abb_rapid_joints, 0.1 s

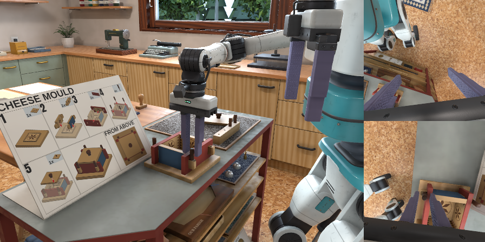R joints 78 0 -84 70 -104 91 10, 476 52 92, 0 0 -100, 86 -50 0, 29. L joints 113 73 -77 137 -58 108 -110, 262 271 305, 0 0 -100, 0 100 0, 128. Torso joints 340. Base. Camera 446 824 462, 7 -94 -34, -100 -8 0
T_ROB_R: MoveAbsJ [77.6,0.1,-84.3,70.4,-103.6,91.2,9.8], vmax, fine, tool0;
T_ROB_R: g_MoveTo 29.4;
T_ROB_L: MoveAbsJ [113.0,72.6,-76.8,137.1,-58.3,107.7,-109.6], vmax, fine, tool0;
T_ROB_L: g_MoveTo 128.0;
Set_torso [340.3];
Set_base [0.0,0.0,0.0];

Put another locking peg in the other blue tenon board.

T_ROB_R: MoveAbsJ [78.8,0.2,-83.5,71.0,-102.6,92.5,10.1], vmax, fine, tool0;
T_ROB_L: MoveAbsJ [113.1,72.6,-76.8,137.2,-58.3,107.7,-109.6], vmax, fine, tool0;
Set_base [-0.2,0.0,0.0];
